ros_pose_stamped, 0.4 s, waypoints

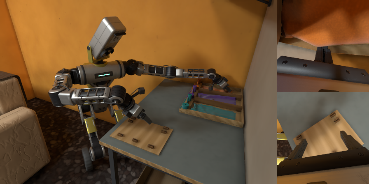R 509 65 850, -14 60 -79, 97 22 0, 100. L 396 867 770, 31 70 -64, -91 41 0, 2. Base. Camera 1123 -258 1321, -81 40 -44, 45 89 -1
right_pose: {position: {x: 0.5090, y: 0.0645, z: 0.8496}, orientation: {x: -0.589, y: -0.739, z: -0.202, w: 0.256}}
right_gripper: {position: 0.0995}
left_pose: {position: {x: 0.3959, y: 0.8668, z: 0.7703}, orientation: {x: -0.492, y: 0.761, z: 0.229, w: 0.355}}
left_gripper: {position: 0.0017}
base: {forward: 0.0000, left: 0.0000, turn_left: 0.000}

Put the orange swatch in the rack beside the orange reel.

right_pose: {position: {x: 0.5089, y: 0.0643, z: 0.8498}, orientation: {x: -0.589, y: -0.739, z: -0.203, w: 0.256}}
left_pose: {position: {x: 0.4012, y: 0.8501, z: 0.7944}, orientation: {x: -0.492, y: 0.761, z: 0.229, w: 0.355}}
left_gripper: {position: 0.0000}
base: {forward: 0.0000, left: 0.0000, turn_left: -0.001}
